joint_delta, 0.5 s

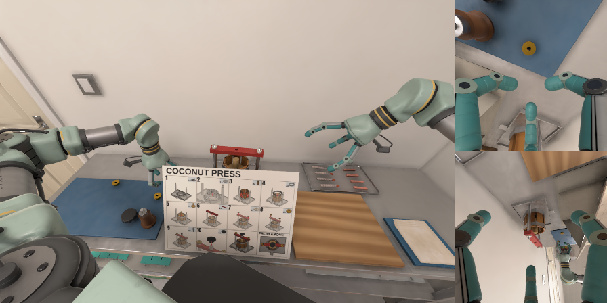R joints 90 23 -74 60 -101 99 37, 629 -63 284, 0 56 -83, -86 42 28, 130, tips 0 -73 147, 63 36 147, -63 36 147. L joints 77 80 -87 108 -125 97 76, 390 471 115, 0 0 -100, 22 98 0, 43, tips 0 30 132, 26 -15 132, -25 -15 133. Torso joints 441. Base. Head 26 40. Camera 103 39 636, 69 33 -65, 44 -90 0

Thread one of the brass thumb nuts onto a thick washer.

R500499499497500500498499t500500499i500500500m501500500 L414544482499517374647499t500500500i500500500m500500500 B500500500
